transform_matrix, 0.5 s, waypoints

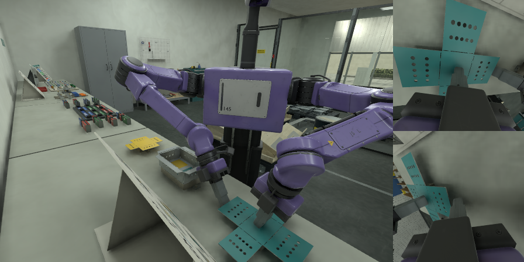R 454 -6 22, 32 49 -81, -44 -68 -59, 0. L 520 96 43, -14 -22 -96, -52 -81 26, 0. Base. Camera 932 48 426, -90 -27 -35, -29 96 2
right matrix: 0.838 -0.442 0.321 0.454 -0.546 -0.678 0.492 -0.006 0.000 -0.587 -0.809 0.022; gripper: 0.000
left matrix: 0.842 -0.522 -0.139 0.520 -0.540 -0.812 -0.223 0.096 0.004 0.263 -0.965 0.043; gripper: 0.000
base: 0.000 0.000 0.000

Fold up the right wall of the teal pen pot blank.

right matrix: 0.842 -0.435 0.318 0.468 -0.539 -0.681 0.495 0.019 0.002 -0.589 -0.808 0.071
left matrix: 0.835 -0.531 -0.142 0.519 -0.550 -0.807 -0.216 0.097 0.000 0.259 -0.966 0.028
